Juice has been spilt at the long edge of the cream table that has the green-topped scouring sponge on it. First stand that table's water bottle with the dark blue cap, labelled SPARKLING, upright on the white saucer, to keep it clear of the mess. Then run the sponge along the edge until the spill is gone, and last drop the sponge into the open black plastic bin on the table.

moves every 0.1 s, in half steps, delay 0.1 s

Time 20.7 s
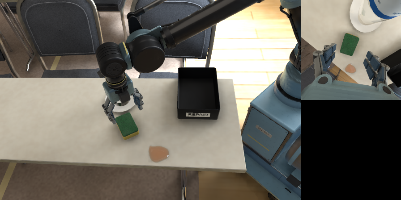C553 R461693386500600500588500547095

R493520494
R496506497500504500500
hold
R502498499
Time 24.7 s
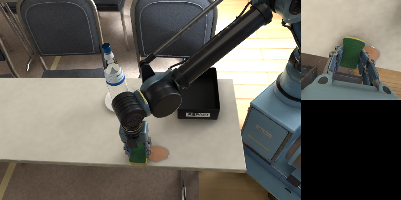C553 R473710357500600501600500492050

hold
hold
hold
R508502498
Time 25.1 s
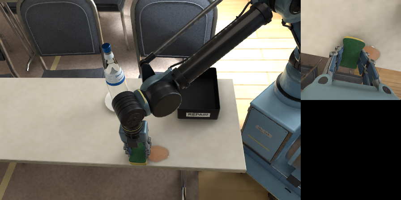C553 R473710357500600500600500492049

R521502497
R533502495
R540502496
R545502496
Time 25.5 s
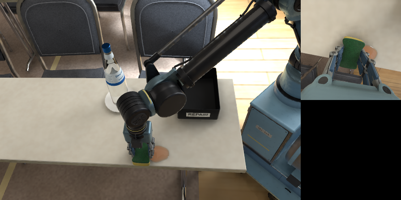C553 R478711357499600500600501492049

R547502496
R548502495501498497500
R547502496
R547502496
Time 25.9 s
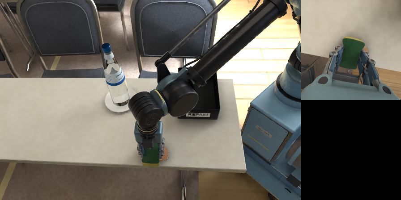C553 R487711356499600500600501492049

R547502496
R547502496
R547502496
R548502495
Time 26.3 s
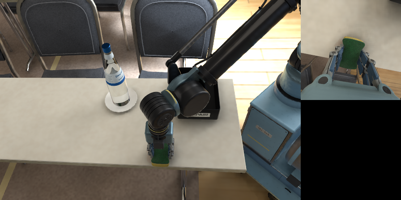C553 R495711356500600500600500492049

R547502496
R547502496
R547502496
R544502495
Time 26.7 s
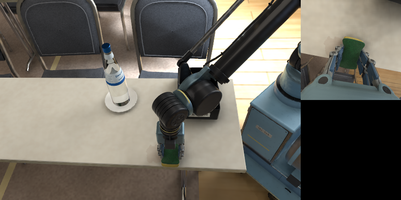C553 R504711355500600500600500492049

R540502496
R528504498
hold
R506502499
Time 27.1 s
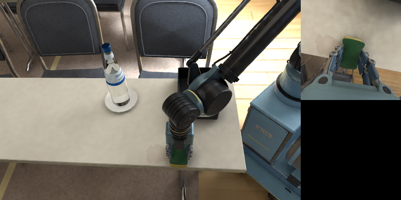C553 R509711355500600500600500492049

hold
R504502498
R502496499500500500500
R506486508
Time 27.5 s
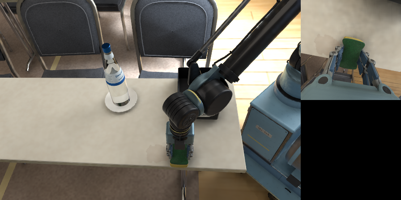C553 R509711355500600500600500492049

R511474519
R516450534
R520428546
R525416561
